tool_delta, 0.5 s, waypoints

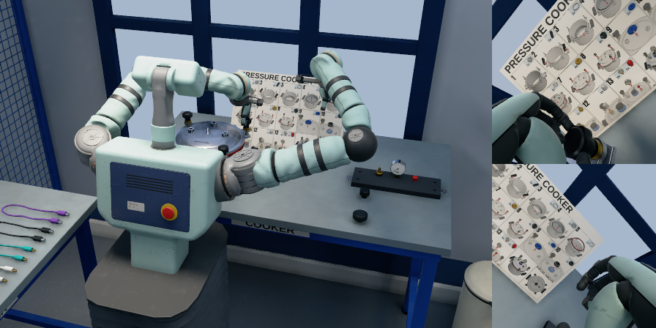R 241 783 1625, 0 100 0, 33 0 94, 28, tips 13 11 90, 13 67 91, 5 36 62. L -9 891 1736, -1 100 0, -18 0 -98, 19, tips 14 -16 90, 14 -59 91, 5 -36 60. Base. Camera 1924, -1 52 85, 100 1 0

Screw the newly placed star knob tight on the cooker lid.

R500500500500500500499t500500500i500500500m500500500 L502500500501500626485t499491499i501510497m500500495 B500500500
